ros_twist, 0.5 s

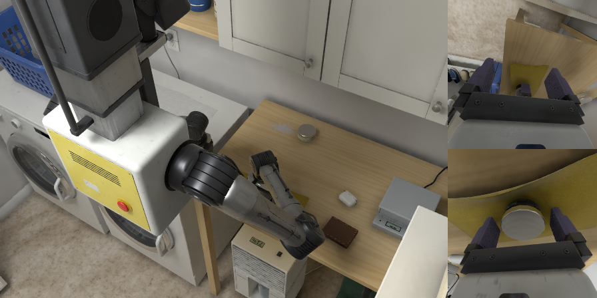R 394 -167 31, 0 0 -100, 0 100 0, 94. L 337 54 143, 0 0 -100, 100 7 0, 94. Base. Camera -473 -668 1402, 53 40 -75, 55 -83 -6

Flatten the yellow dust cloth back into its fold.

right_twist: {linear: {x: -0.022, y: -0.052, z: 0.152}, angular: {x: 0.00, y: 0.00, z: 0.00}}
right_gripper: {position: 0.094}
left_twist: {linear: {x: 0.000, y: 0.000, z: 0.000}, angular: {x: 0.00, y: 0.00, z: 0.00}}
left_gripper: {position: 0.094}
cmd_vel: {linear: {x: 0.000, y: 0.000}, angular: {z: 0.000}}
